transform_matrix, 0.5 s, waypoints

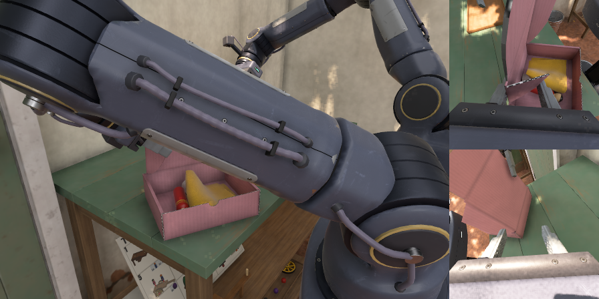R 526 -154 183, 0 80 -60, 93 -23 -29, 63. L 521 97 149, -16 -73 -66, -92 36 -17, 48. Base. Camera 37 538 427, 53 -74 -41, -82 -58 0
right matrix: 0.370 0.929 0.003 0.526 0.561 -0.226 0.797 -0.154 0.741 -0.293 -0.604 0.183; gripper: 0.063
left matrix: -0.362 -0.919 -0.159 0.521 -0.583 0.356 -0.730 0.097 0.727 -0.171 -0.665 0.149; gripper: 0.048
base: 0.000 0.000 0.000

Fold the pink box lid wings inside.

right matrix: 0.499 0.866 -0.024 0.517 0.498 -0.264 0.826 -0.153 0.709 -0.424 -0.564 0.183; gripper: 0.060
left matrix: -0.359 -0.920 -0.158 0.521 -0.586 0.354 -0.729 0.097 0.727 -0.170 -0.666 0.147; gripper: 0.044
